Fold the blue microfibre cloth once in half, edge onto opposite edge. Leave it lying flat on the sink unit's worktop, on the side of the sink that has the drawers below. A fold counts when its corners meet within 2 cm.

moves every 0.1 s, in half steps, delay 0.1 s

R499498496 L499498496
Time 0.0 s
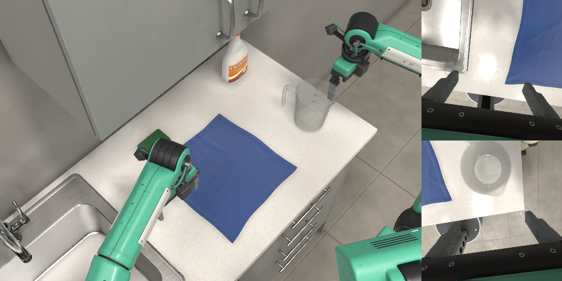C557 R587784480501600499570500572110e669749441 L471789394500600500570500572110e437748308

hold
R502496498
R505496497500502500500
R508496498500506500500 L502498498
R508496498502508500500
R510496500502508500500e505494495
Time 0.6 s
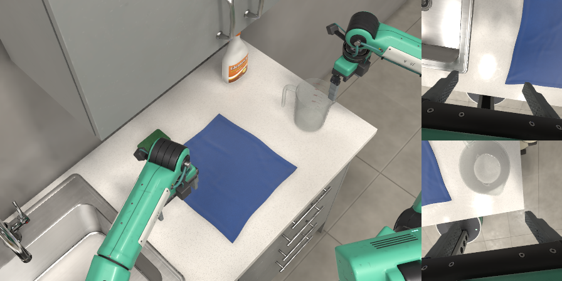C557 R588783480501600499571500570110e670749441 L470789394500600500570500572110e437748308

R514498499500508500500e505494495
R516496499500510500500e507498494
R518496498500514500500e509500494
R518496498500516502500e507500494
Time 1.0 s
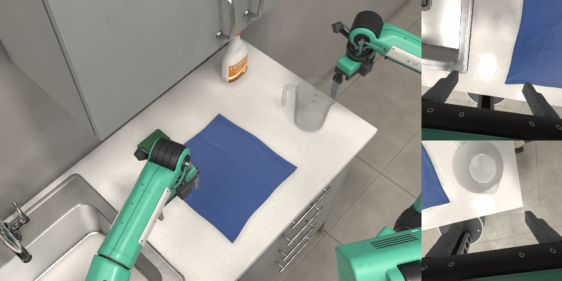C557 R591783481501600499576500565110e672750440 L471789395500600500570500572110e437748308

R520498500500516502500e511500492
R522500499500516500500e511500492
R522498499500518500500e511500492
R522500498500520500500e511502492
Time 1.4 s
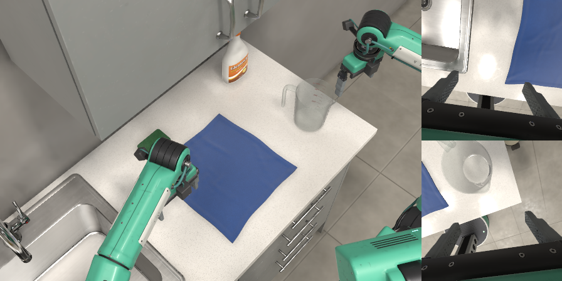C557 R595783481500600499583501555110e675751438 L471789395500600500570500572110e437748308

R522502498498520502500e513506491
R522502498498520502500e513506491
R522504498498522500500e511504492
R522506498498522500500e511506492
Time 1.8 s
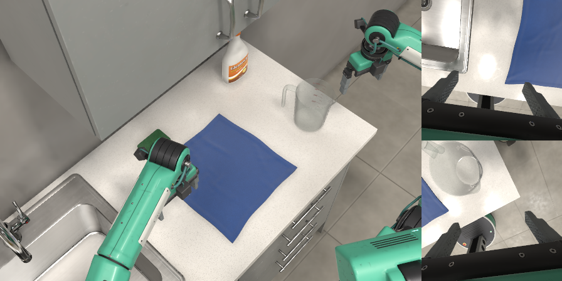C557 R600784482498600499591502542110e678753436 L471789395500600500570500572110e437748308

R520506498498522502500e513512491
R518506496496524503500e509510494
R515510495496524503500e509512494
R511512494496522503500e509514494
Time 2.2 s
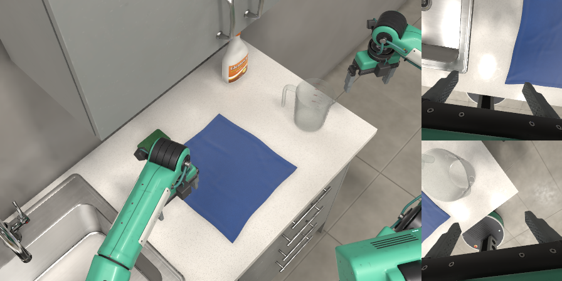C557 R604786482496600497597504525110e681757434 L471789395500600500570500572110e437748308

R509510492496522503500e505514497
R507510493496522501500e505510497
R505512493496522501500e504516499
R502514491494522501500e502522502
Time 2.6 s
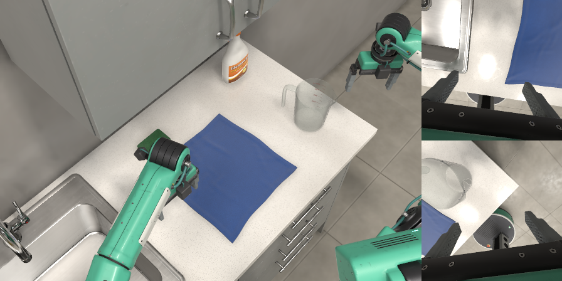C557 R606789482494600495599507508110e682761433 L471789395500600500570500572110e437748308

R498512490494522501500e497526507
R494510491496520501500e492528512
R488510492496518501500e490532512
R486508493496518501500e486530513
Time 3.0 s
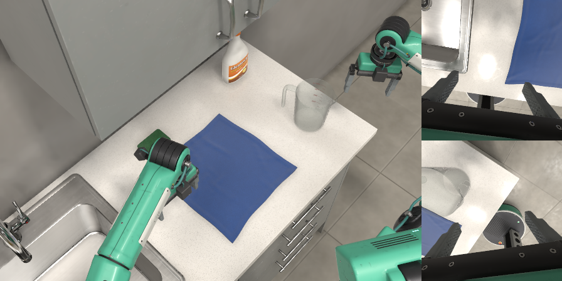C557 R605792481492599492599507491110e682764433 L471789395500600500570500572110e437748308

R484506493496518501500e486530513
R482506491496518501500e485530515
R480504492498516498500e483520516 Le503500504
R480500492498516498500e483516518
